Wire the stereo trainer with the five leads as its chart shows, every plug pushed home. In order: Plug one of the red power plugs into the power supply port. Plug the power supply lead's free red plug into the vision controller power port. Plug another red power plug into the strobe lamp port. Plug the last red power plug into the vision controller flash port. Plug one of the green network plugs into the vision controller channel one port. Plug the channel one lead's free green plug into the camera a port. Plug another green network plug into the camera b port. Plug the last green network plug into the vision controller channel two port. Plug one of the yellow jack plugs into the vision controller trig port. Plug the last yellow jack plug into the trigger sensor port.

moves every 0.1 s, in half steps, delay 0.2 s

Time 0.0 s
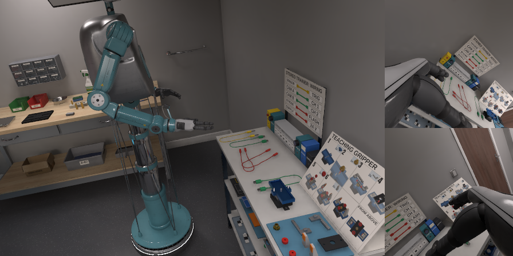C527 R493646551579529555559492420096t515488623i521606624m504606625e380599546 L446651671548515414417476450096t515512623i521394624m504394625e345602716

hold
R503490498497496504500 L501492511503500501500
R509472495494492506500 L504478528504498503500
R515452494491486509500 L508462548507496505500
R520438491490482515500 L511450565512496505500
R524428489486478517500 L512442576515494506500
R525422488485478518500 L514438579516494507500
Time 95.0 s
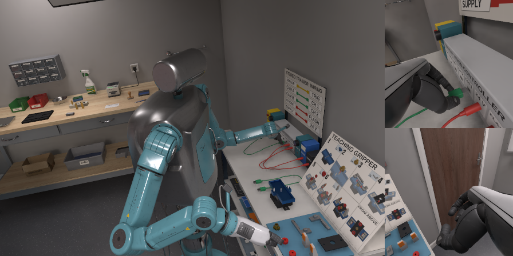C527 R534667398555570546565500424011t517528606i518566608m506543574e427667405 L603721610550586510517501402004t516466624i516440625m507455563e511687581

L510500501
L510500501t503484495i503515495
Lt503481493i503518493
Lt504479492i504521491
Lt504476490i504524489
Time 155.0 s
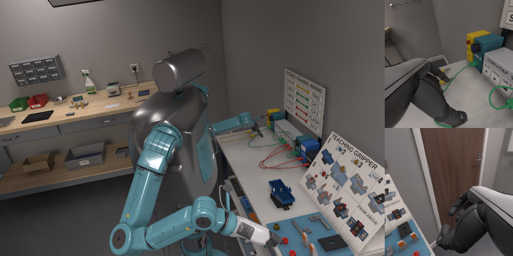C527 R534667398555570546565500424011t517528606i518566608m506543574e427667405 L573710627552585510518500402047t515494622i515409625m507457574e482683599

L453536568t501489491i501510488
L461532556501502502500t501489496i501510493e462478519
L468526545501502502500t501489499i501510499
L482512526i500505500
L493504508t500496500i500505500
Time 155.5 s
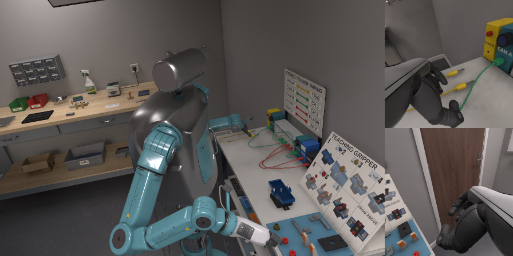C527 R534667398555570546565500424011t517528606i518566608m506543574e427667405 L561720643550586508515500401022t517478607i517426608m507457574e469677605

L500500500500500500500t499503500i500502499
Lt499500498i501508497m500500498
Lt500501500i500502500m499500500
hold
L504502503t501494499i501505499m500500499
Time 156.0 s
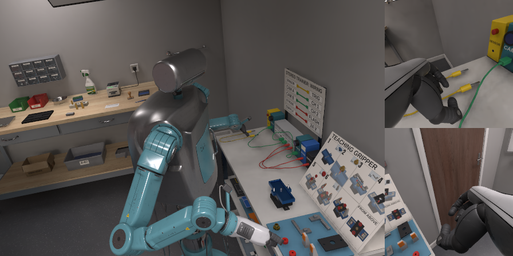C527 R534667398555570546565500424011t517528606i518566608m506543574e427667405 L560721646550586508515500401013t516474605i518436606m506457573e467676606

L513508511t500499500i500501500m500500501
L526518522t501494498i501506498m500500498
L535524531500502500500t500501501i499497501m500500501
L538526531
L531528526
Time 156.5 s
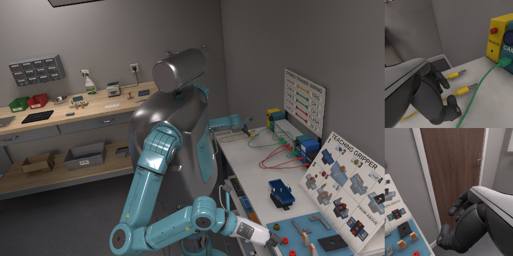C527 R534667398555570546565500424011t517528606i518566608m506543574e427667405 L563723649550586508515500401007t517470605i518438606m506457573e470676607

L520528519
L510528510t500501500
L505528504e510502501
L500524500e504500500
L500518500
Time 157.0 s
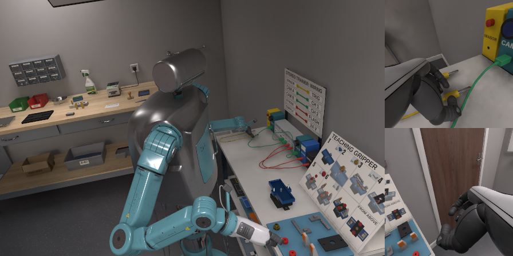C527 R534667398555570546565500424011t517528606i518566608m506543574e427667405 L569731654550586507514500401011t517471606i517435607m506457574e478678608

hold
L499504498
Lt500498500i500502500
Lt500495500i500505500
hold
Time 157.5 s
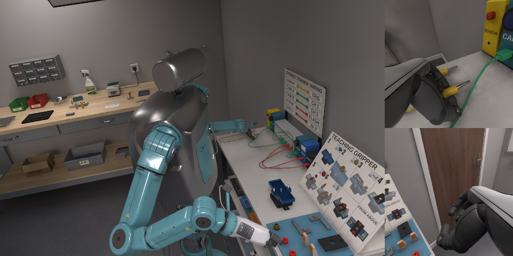C527 R534667397555570546565500424011t517528606i518566608m506543574e427667405 L570733654550586507514500401011t518472606i517435607m506457574e479678608

Li501505500
Li501505500
Lt500501500i501505500
Lt500500499i500502499
Lt501494498i501506497m500500498
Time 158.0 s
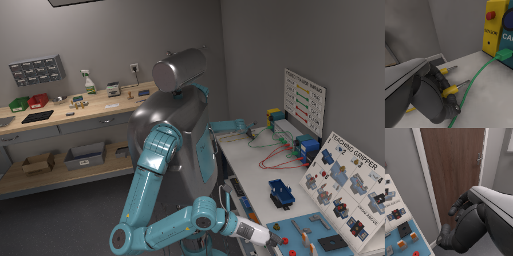C527 R534667397555570546565500424011t517528606i518566608m506543574e427667405 L570733654550586507514500401004t518468606i519441608m506457574e479678608

Lt501489495i502509494m500500497
Lt501489495i502510495m500500497
Lt500491496i501508496m500500497
Lt500495499i500505498m500500497
Lt500496499m500500497
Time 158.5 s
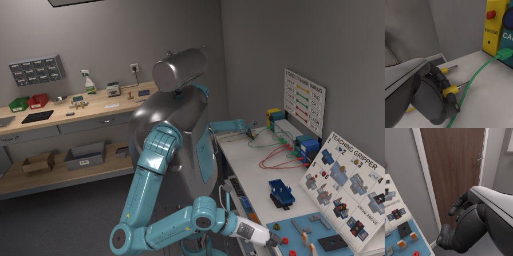C527 R534667397555570546565500424011t517528606i518566608m506543574e427667405 L569734654550586507514500401002t518466605i519442607m506457571e479678608

Lt500495498i500506497m500500497
Lt500493497i501508497m500500497
Lt501492496i502509496m500500497
L500490500t501487493i502513493
L500468500t502480489i504519488m500499498
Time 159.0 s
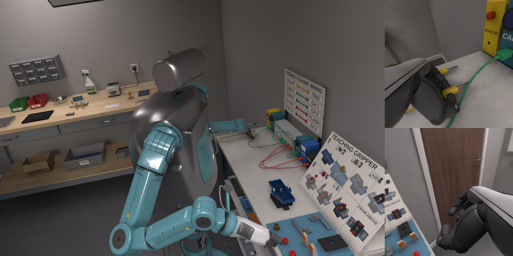C527 R534667397555570546565500424011t517528606i518566608m506543574e427667405 L569733654550586507514500401002t518466606i518442608m506457566e479678608

L511454491497500502500t502483491i501516489m500499498
L527458471491498505500t503487494i496511493m500499498
L549468448487498505500t504490496i500510495m500499498
L562480431483498507500e563510494
L564492430482496508500e573510491
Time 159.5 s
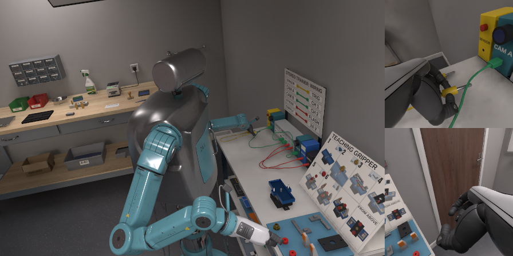C527 R533667398555570546565500424011t517528606i518566608m506543574e427667405 L573725650548588504515496401002t516466606i518443608m506456563e480678609

L562498443484496509500
L554504465490498506500
L545510486
L530512500
hold
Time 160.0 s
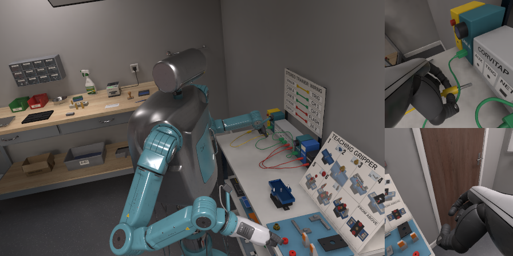C527 R534667398555570546565500424011t517528606i518566608m506543574e427667405 L589725635543590494518485403002t517466606i520443609m506455562e500680605

hold
hold
L510500501501496497500
L521500504501492493500
L524500505502492492500
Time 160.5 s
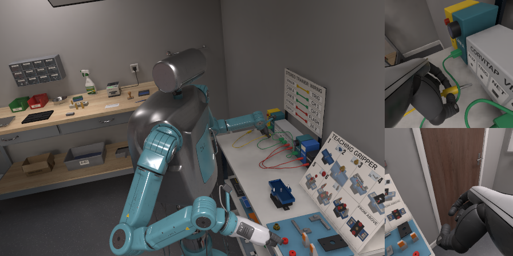C527 R534667398555570546565500424011t517528606i518566608m506543574e427667405 L591725635543590494519485403002t517466606i520443609m506455562e502680605

L521500504503492494500
L517500502
L514500501
L511500503
L510500501
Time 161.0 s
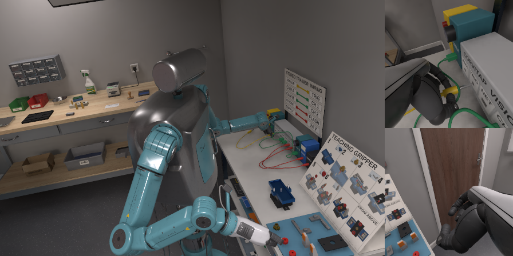C527 R534667398555570546565500424011t517528606i518566608m506543574e427667405 L596725637548588498524485404002t517466606i520443609m506455562e507680602

L510498501499500498500
L510498501
hold
hold
hold
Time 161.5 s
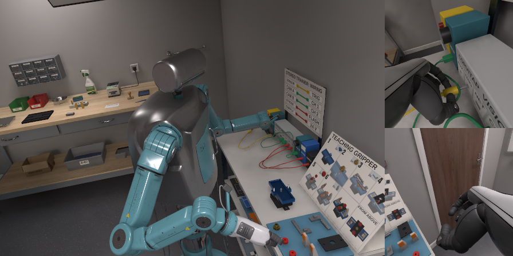C527 R534667398555570546565500424011t517528606i518566608m506543574e427667405 L599725637548588498524485404003t517466606i520443609m506455562e509680602

hold
L512500500t502488494i501512492m500500501
L523498501t502487494i502513492
L531496501t502486493i502514491
L531498501t503483491i504517489
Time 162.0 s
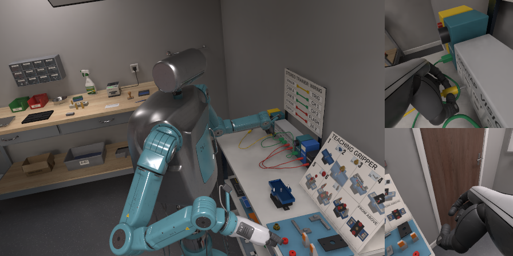C527 R533667398555570546565500424011t517528606i518566608m506543574e427667405 L600726637548588498524485404002t516466606i518443608m506455562e510680602

L528496501t504481490i504519488
L531494501t505479488i505521486
L531496501t505477486i505523483
L525496500t506475484i506525481
hold
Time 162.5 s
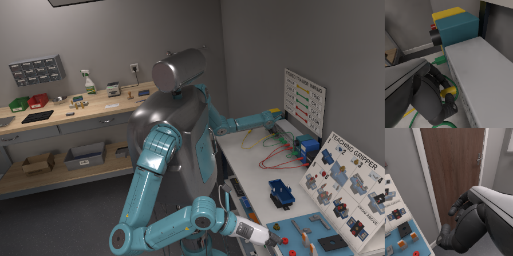C527 R533667398555570546565500424011t517528606i518566608m506543574e427667405 L604726638548588498524485404001t515465605i518442608m506455563e515678601

L521496500
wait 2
L521494500
L523492501
L523490501
hold
